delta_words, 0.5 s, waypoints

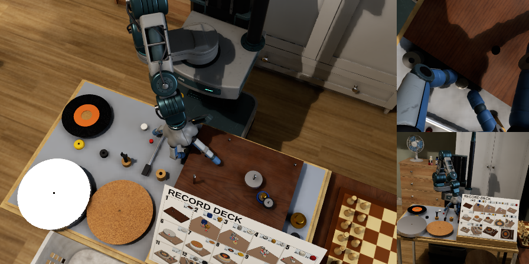R -26 1247 568, 15 99 -9, -51 0 -86, 30, tips 0 -25 157, 123 0 139, 0 24 157, -122 0 139. Base. Camera 2053, 1 89 45, 100 -1 0

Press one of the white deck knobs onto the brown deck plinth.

R down 14 tipaway 0 open 1t500504500i501500499m500499501r498500499 B500500500
